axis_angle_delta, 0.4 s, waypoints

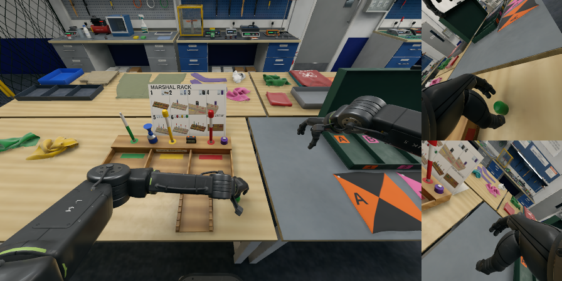R 536 -348 241, 0 0 -100, 100 1 0, 60, tips 12 3 104, 20 76 105, 5 75 105, -9 34 55, -18 32 50. L 412 -111 44, 0 0 -100, -65 76 0, 44, tips 13 -11 105, 20 -67 106, 5 -67 105, -8 -34 55, -18 -33 50. Base. Head 0 45. Camera 135 -2 636, 71 0 -71, 0 -100 0

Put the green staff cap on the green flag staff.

right position: 0.0 0.0 0.0; gripper: 6.1; thumb: 0.0 0.0 0.0; index: 0.0 0.0 0.0; middle: 0.0 0.0 0.0; ring: 0.0 0.0 0.0; little: 0.0 0.0 0.0
left position: 0.0 0.0 -0.7; rotation: -0.60 -0.77 0.22 0.1; gripper: 4.0; thumb: 0.0 -0.5 -0.1; index: 0.0 0.3 -0.1; middle: 0.0 0.2 0.0; little: 0.0 0.0 0.0
base: 0.0 0.0 0.0
